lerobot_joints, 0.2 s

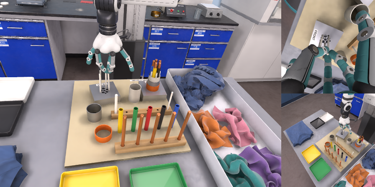R joints 20 34 136 2 10 -2, 377 -113 157, 0 1 -100, 94 -34 0, 1, tips 0 -9 146, 90 -30 145, 5 6 146, -5 7 147, -89 -29 145. Torso joints 884. Camera 995 -156 548, -74 23 -63, 21 97 11
{"j1.pos": 20.0, "j2.pos": 34.2, "j3.pos": 136.3, "j4.pos": 1.7, "j5.pos": 9.6, "j6.pos": -1.9, "grip.pos": 1, "thumb_x.pos": 0.0, "thumb_y.pos": -9.0, "thumb_z.pos": 145.9, "index_x.pos": 90.1, "index_y.pos": -29.6, "index_z.pos": 144.8, "middle_x.pos": 5.2, "middle_y.pos": 6.2, "middle_z.pos": 146.3, "ring_x.pos": -5.3, "ring_y.pos": 6.7, "ring_z.pos": 146.5, "little_x.pos": -89.4, "little_y.pos": -29.5, "little_z.pos": 144.7, "t1.pos": 883.7}

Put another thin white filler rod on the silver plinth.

{"j1.pos": 20.1, "j2.pos": 34.3, "j3.pos": 136.3, "j4.pos": 1.7, "j5.pos": 9.5, "j6.pos": -2.0, "grip.pos": 0, "thumb_x.pos": 0.0, "thumb_y.pos": 2.4, "thumb_z.pos": 139.2, "index_x.pos": 90.5, "index_y.pos": -29.8, "index_z.pos": 144.7, "middle_x.pos": -1.1, "middle_y.pos": -3.4, "middle_z.pos": 139.4, "ring_x.pos": 0.8, "ring_y.pos": -3.0, "ring_z.pos": 139.7, "little_x.pos": -89.4, "little_y.pos": -29.6, "little_z.pos": 144.6, "t1.pos": 883.7}
